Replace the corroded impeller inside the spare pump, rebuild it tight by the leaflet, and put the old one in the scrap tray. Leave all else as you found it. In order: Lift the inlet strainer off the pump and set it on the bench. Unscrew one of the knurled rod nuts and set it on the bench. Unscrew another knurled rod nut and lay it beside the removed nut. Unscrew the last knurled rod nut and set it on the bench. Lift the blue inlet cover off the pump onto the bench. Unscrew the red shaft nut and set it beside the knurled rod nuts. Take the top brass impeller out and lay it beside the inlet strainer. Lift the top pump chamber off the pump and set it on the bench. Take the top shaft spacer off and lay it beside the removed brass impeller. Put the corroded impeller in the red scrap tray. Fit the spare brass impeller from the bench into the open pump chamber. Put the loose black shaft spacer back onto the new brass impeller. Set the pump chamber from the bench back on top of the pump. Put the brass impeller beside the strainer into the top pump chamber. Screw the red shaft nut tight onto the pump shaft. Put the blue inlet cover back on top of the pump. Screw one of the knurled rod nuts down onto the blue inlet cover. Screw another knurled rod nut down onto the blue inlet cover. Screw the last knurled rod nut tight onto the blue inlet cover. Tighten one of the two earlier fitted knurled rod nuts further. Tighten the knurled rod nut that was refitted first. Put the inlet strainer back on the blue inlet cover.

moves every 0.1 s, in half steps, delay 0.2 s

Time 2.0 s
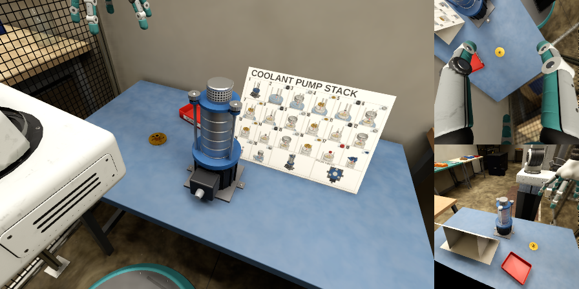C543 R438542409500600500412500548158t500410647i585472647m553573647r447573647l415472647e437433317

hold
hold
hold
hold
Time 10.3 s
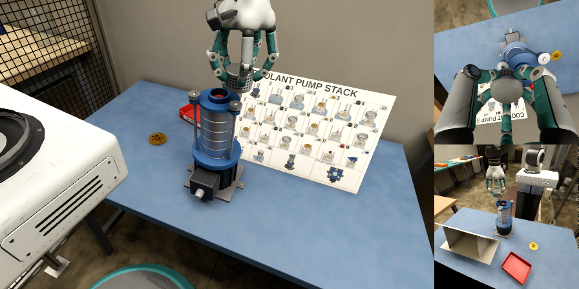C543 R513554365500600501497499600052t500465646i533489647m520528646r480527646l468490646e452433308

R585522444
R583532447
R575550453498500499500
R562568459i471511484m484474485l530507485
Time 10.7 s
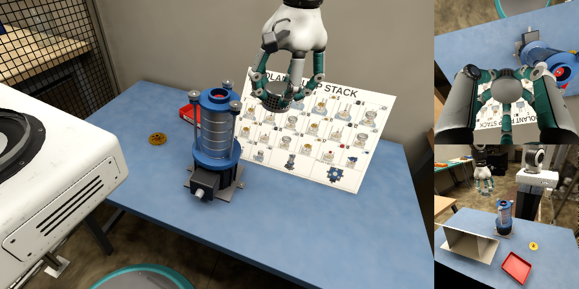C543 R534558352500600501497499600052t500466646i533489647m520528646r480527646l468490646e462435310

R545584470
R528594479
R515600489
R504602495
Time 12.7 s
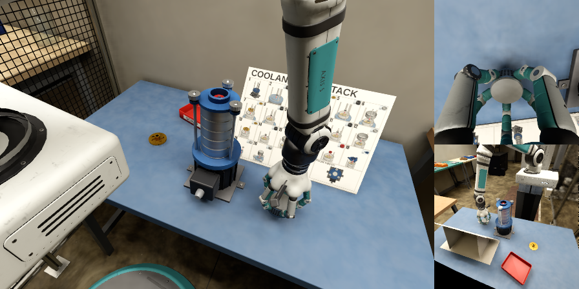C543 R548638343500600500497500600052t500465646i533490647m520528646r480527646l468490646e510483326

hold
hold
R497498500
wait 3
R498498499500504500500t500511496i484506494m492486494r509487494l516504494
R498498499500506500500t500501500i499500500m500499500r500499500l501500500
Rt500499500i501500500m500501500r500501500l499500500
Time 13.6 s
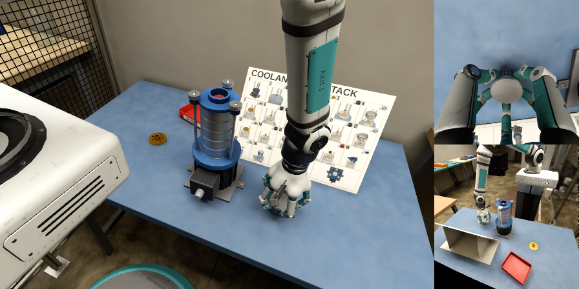C543 R548638343500600500497500600052t500465646i533490647m520528646r480527646l468490646e510482327

R498498499500502500500
Rt500500499m500500499r500500499
Rt500499500i500500499m501500500r499500500l500499500
Rt500495500i504499500m503503500r497504500l496498500
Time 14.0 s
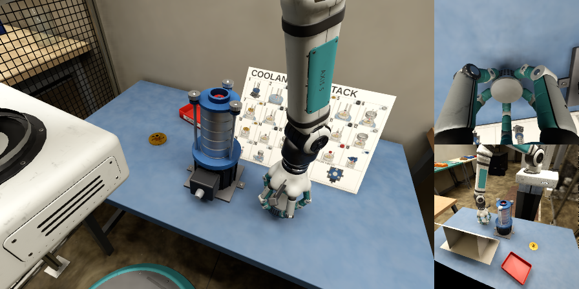C543 R548638343500600500499500600056t500463647i535489647m521530647r479529647l466490647e510482327

Rt500490500i509497499m506507500r494508500l490496499
Rt500489500i512496500m507509500r493510500l488496500
R497494500t500494500i508497500m504506500r495507500l492497500
R497484500
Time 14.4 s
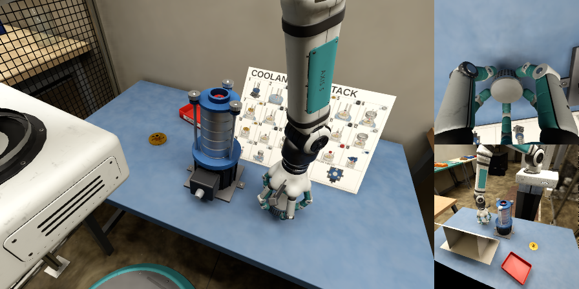C543 R548638343500600500500500600065t500458646i538488647m524533647r477532646l462488647e510483326

R500472500
R498464499500502500500
R497460497500510500500t500502500i498501500m499498500r501499500l502501500
R498452499500526500500t500505500i495502500m497495500r503496500l505502500
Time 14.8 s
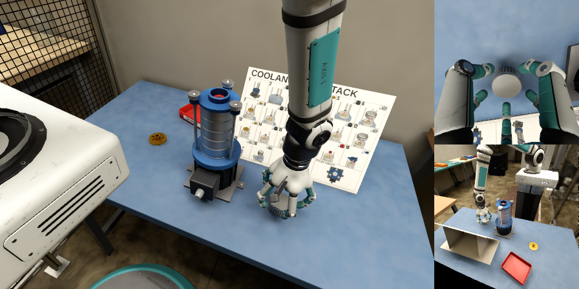C543 R548634344500600500500500600079t500452646i546485647m528538647r472539646l454485647e509480326

R498440499500544500500t500508500i491503500m495493500r505493500l509503500
R498420499500562500500t500510500i490503500m493491500r507491500l511503500
R498404499500576500500t500511500i489504500m493491500r507491500l511503500
R498396499500584500500t500511500i489504500m493490500r507491500l511504500
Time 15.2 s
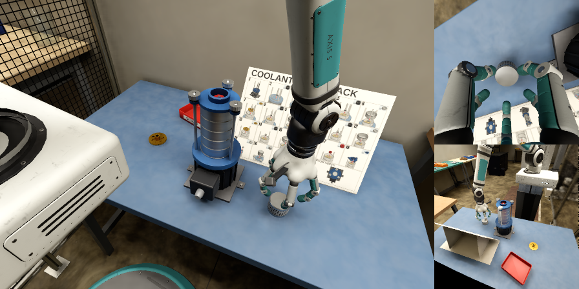C543 R548625343500600500519500598071t500457646i542486647m525535647r474535646l459487647e505472324

R498394499502588501500t500506500i495502500m499499500r503496500l504502500
R498392499502588501500t500506498i491503497m494492497r505492497l510503497
R497392500502590501500t500501500i498500500m499498500r500499500l502500500
R493394505499592502500t500503500i496501500m497497500r502497500l503501500
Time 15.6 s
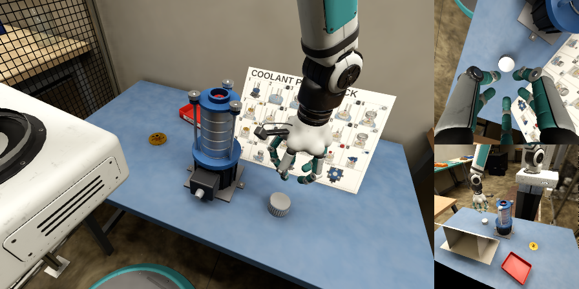C543 R548600343501600500578499563046t500470646i530491647m519525647r482526646l471491647e494457320

R488396511499594502500t500501500i498500500m499498500r501499500l502501500
R481406518502596501500t500510496i486505493m491488493r509488494l514505493
R473416525502594501500t500500501i499500500m500499500r500500501l501500500
R463430534500592500500t500501500i498501500m499498500r501499500l502501500
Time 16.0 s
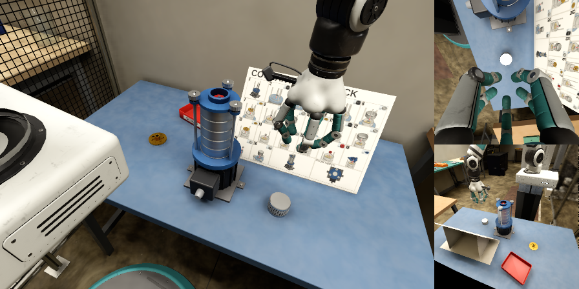C543 R547580345501600500600499508039t500472646i526492646m516522646r483523646l474492646e481445315

R456440541499592502500t500507497i491503496m494492496r505493496l509503496
R451450548502588501500t500499501i504499502m502504502r498502502l496499502
R449460553502584501500
R442468558502584501500t500494503m506508504l491497504
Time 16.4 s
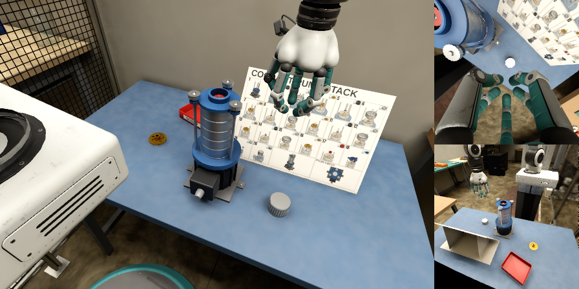C543 R538563354501600500576500435022t500479644i517495643m510514643r489515643l484495643e469439313

R438476563500582500500r498503501
R435480566500582500500
R434482567502582501500
R434482567502580501500
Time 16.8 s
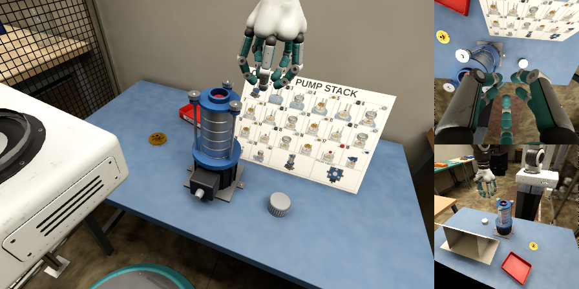C543 R525557367501600500524499403036t500474647i525492646m515521646r484521647l475492646e461436314

R441488560502572501500
R448498551502564501500
R466510534502544501500
R484520515502520501500
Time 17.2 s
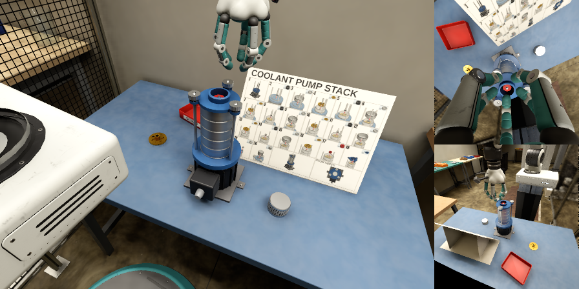C543 R512554381501600500468500405037t500474647i525492646m516521646r484521647l475492646e456435316

R496516502502506501500
hold
R501500496
hold
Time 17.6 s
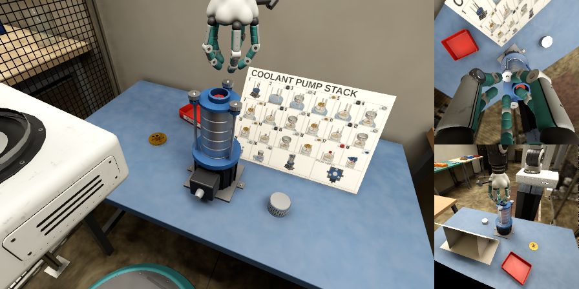C543 R508558385500600500454500411037t500474647i525492646m516521646r484521647l475492646e456436319

hold
hold
hold
R501498496
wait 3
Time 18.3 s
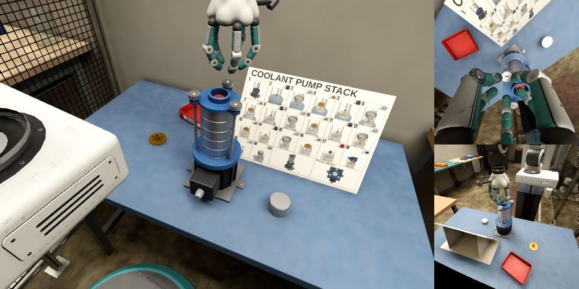C543 R509558385500600500454500411037t500474647i525492646m516521646r484521647l475492646e457436319

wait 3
R500506497
R501516496
R500528494
R498536496
R500536497
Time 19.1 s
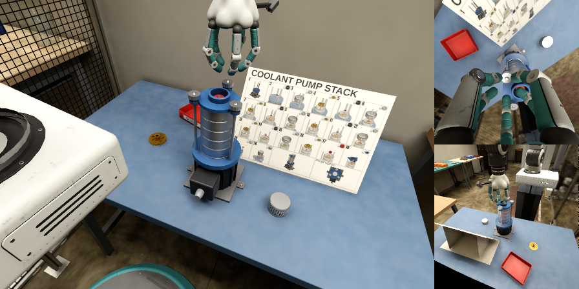C543 R509559385500600500454500411037t500474647i525492646m516521646r484521647l475492646e457437320

R500528497
R500520497
R500514497t500502500i499500500m499499500r501499500l501500500
R500510497t500505500i496501500m497496500r503496500l504501500
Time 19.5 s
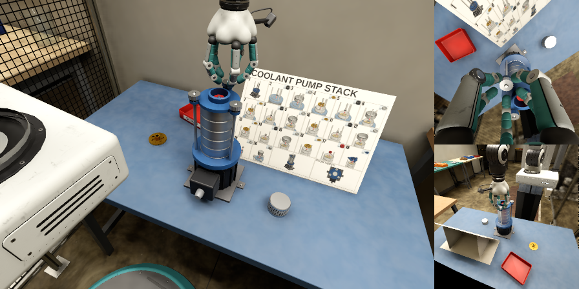C543 R509567384500600500454500411037t500474647i525492646m516521646r484521647l475492646e460439323

R500506497t500505500
Rt500505500i495501500m497496500r503496500l504501500
Rt500505500i495502500m497496500r503496500l505501500
Rt500503500i495502500m497496500r503496500l504502500
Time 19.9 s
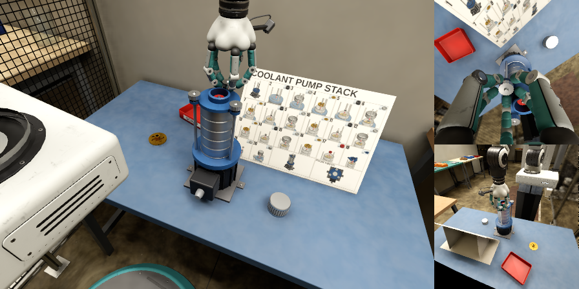C543 R509570384500600500454500411030t500478647i523493647m514519647r486519647l478493647e461439325

Rt500500499i495502500m497496500r503496500l505502500
Rt500504498i497501498m498497498r502497498l503501498
Rt500509496i491503494m494492494r506492494l510503494
R500500497500498500500t500514493i484505490m490487490r510486490l516505490
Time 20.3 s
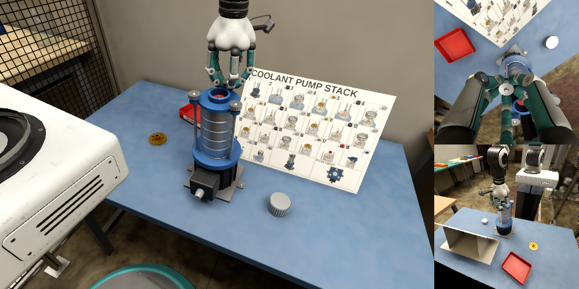C543 R509570384500600500454500411024t500479647i519494647m512516647r488516648l480494647e461439325

R500498497500486500500t500513494i485505491r510487491
R500498497500470500500t500510495i488504494m493490494r507490494l512504494
R500496497500448500500
R500496497500428500500i488503494r508490493
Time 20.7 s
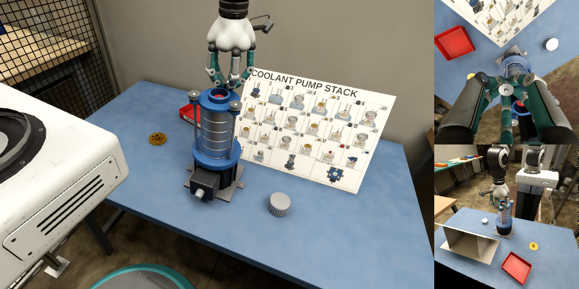C543 R509570384500600500458500409021t500481647i518494646m510515646r489515646l482494646e461439325

R500498497500410500500t500511495i487503493m493489493r509489493l513505493
R500498497500398500500t500512494i485504491m491486491r510487491l516506491
R500498497500394500500t500514493i483504490m490485490r512486490l517506490
R500498497500394500500r513488490l517507490
